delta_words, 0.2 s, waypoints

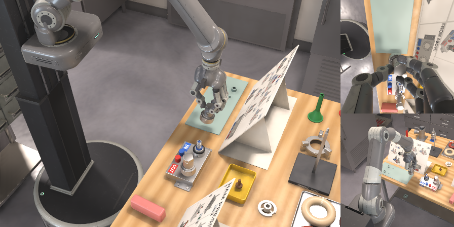R 103 1063 1114, -2 100 -8, 89 -2 -45, 32, tips 0 -22 175, 30 7 174, 0 33 180, -30 8 174. Camera 1206, -3 70 71, 100 4 0

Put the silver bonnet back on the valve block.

R left 6 up 12 near 21 tipaway 2 ccw 24 tipleft 2 close 15t500513496i500503501m500475493r500503501
